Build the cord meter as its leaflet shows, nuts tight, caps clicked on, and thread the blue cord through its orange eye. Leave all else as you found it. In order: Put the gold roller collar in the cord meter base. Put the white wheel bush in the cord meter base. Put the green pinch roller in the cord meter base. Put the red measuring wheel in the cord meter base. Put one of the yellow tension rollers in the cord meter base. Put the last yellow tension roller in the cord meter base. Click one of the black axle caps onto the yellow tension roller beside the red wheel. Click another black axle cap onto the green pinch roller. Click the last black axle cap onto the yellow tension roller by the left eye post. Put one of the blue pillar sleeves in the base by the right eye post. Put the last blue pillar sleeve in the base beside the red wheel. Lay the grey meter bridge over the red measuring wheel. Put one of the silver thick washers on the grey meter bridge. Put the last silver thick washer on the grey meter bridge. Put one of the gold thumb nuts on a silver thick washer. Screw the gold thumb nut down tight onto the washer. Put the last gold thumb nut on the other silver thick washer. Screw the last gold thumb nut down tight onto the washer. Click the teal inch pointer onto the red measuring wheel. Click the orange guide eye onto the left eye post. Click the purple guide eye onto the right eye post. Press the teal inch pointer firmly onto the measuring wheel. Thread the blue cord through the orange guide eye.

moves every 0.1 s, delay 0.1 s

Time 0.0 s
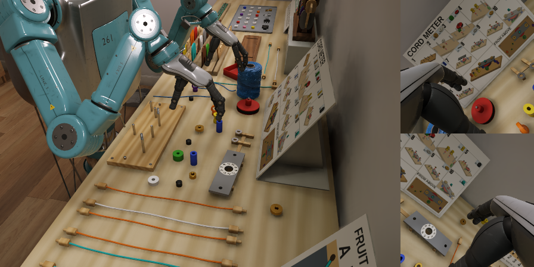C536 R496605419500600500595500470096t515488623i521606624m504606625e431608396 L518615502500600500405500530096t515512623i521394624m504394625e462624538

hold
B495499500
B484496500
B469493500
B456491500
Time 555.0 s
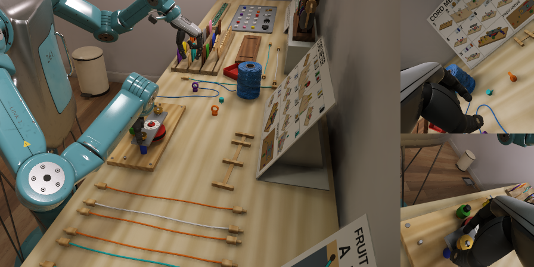C536 R455640441499600500478500597022t516521624i515572625m507543573e429606358 L489617526500600500401500511017t515475624i515431626m507456574e410603560

hold
Ri500501500
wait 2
R501499500
R503493501500501499500
R506487501
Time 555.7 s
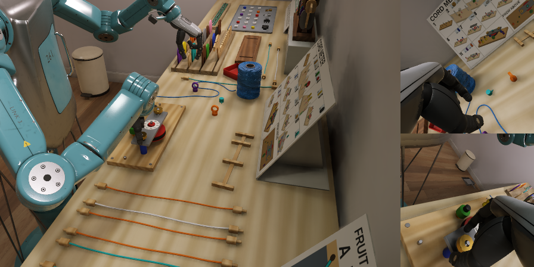C536 R455640441499600500478500598025t515519624i515575625m507543574e429606358 L489617526500600500401500511017t515475624i515431626m507456574e410603560

R506482498500502500500
R505479493500503500500
R508483483500507500500
R512489474500512500500
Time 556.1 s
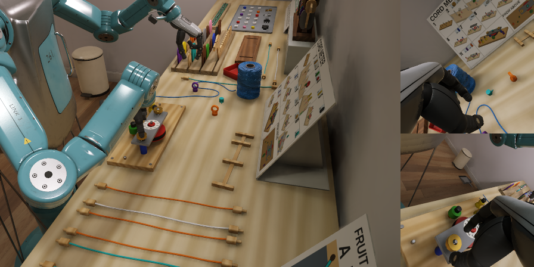C536 R457632439500600500482500598025t515519624i515575625m507543574e432603357 L489617526500600500401500511017t515475624i515431626m507456574e410603560

R514492470500514500500
R514492469500515500500
R514493468500514500500
R513494468500513500500
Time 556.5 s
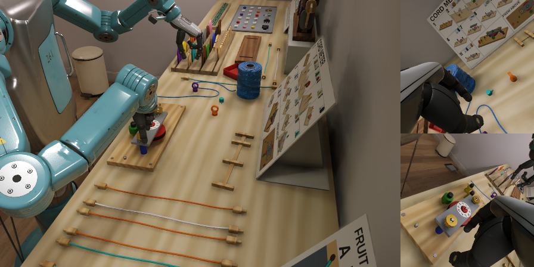C536 R463628426500600500503500600025t515519624i515575625m507543574e427597347 L489617526500600499401500511017t515475624i515431626m507456574e410603560

R514494467500513500500
R514494466500512500500
R513495465499512500500
R513496465499512500500
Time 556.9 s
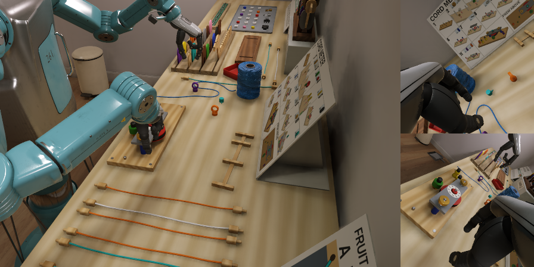C536 R470626412500600500521500598025t515519624i515575625m507543574e420587337 L489617526500600499401500511017t515475624i515431626m507456574e410603560

R512495466500512500500
R512494466500511500500e486473486
R511495470500510500500
R510497475500509500500
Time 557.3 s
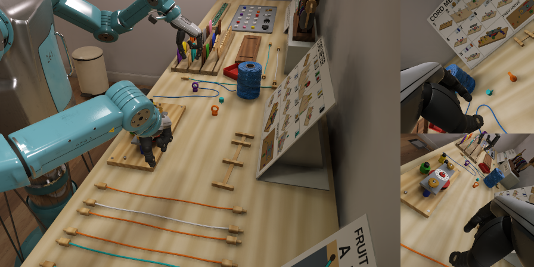C536 R475623398500600501537500593025t515519624i515575625m507543574e414576330 L489617526500600499401500511017t515475624i515431626m507456574e410603560

R507497482500507500500
R505498488500504500500
R502499494
R501500498499501500500
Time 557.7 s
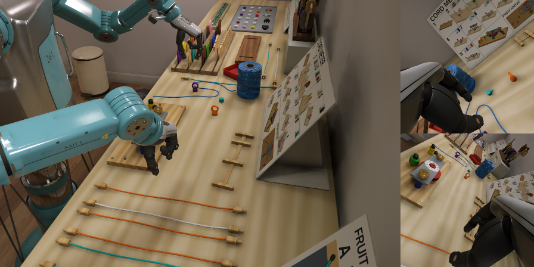C536 R478622391500600501545499589025t515519624i515575625m507543574e411568328 L489617526500600499401500511017t515475624i515431626m507456574e410603560

hold
R500500500500500500500
hold
hold
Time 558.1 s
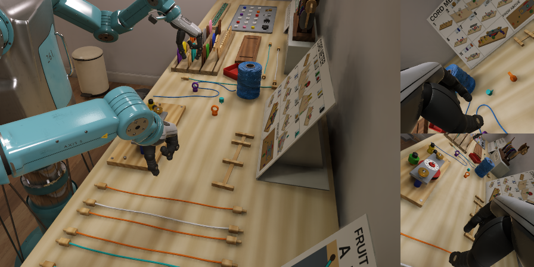C536 R478622391500600500546500589025t515519624i515575625m507543574e411568327 L489617526500600500401500511017t515475624i515431626m507456574e410603560

L505505499
L510510498
L516515497500501500500
L520519495
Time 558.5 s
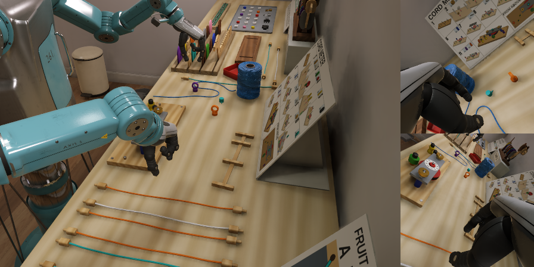C536 R478622391500600500546500589025t515519624i515575625m507543574e411568327 L492620525500600499401500511017t515475624i515431626m507456574e410603559

L524523494500502500500
L526525494
L527526494500501499500
L527527494500502499500
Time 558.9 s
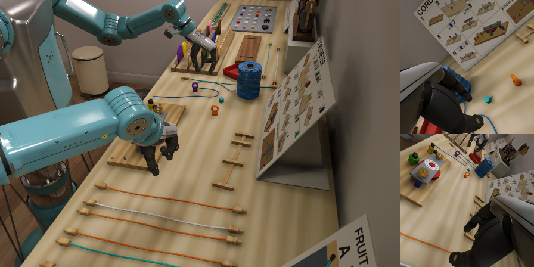C536 R478622391500600500546500589025t515519624i515575625m507543574e411568327 L502630523499600499401499514017t515476624i515431626m507456574e415604554

L526527494
L524527495500501499500
L519526496
L514525498
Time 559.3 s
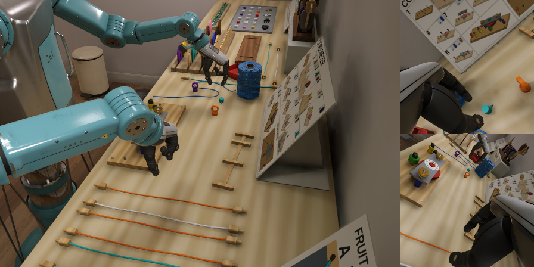C536 R478622391500600500546500589025t515519624i515575625m507543574e411568327 L513641521499600499401500516017t515476624i515431626m507456574e420603546

L509519499
L505513500
L502506499
hold
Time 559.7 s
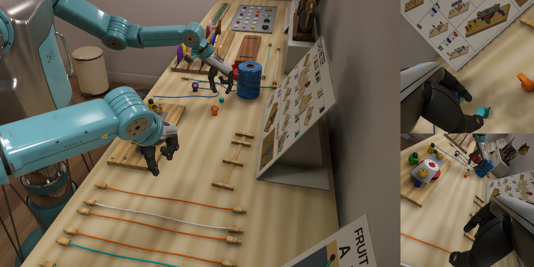C536 R478622391500600500546500589025t515519624i515575625m507543574e411568327 L516648520500600499401500516017t515476624i515431626m507456574e423603542

L500501500
hold
hold
L500501500
L501503500
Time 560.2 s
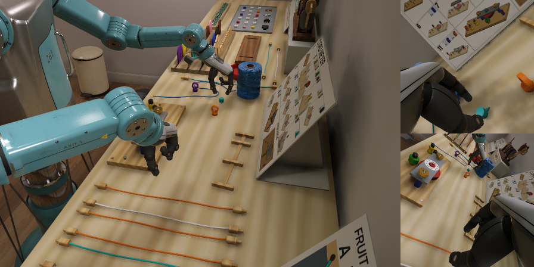C536 R478622391500600500546500589025t515519624i515575625m507543574e411568327 L517649520500600499401500516017t515476624i515431626m507456574e423603542

L501505500
L501505501
L500507501
L500508500
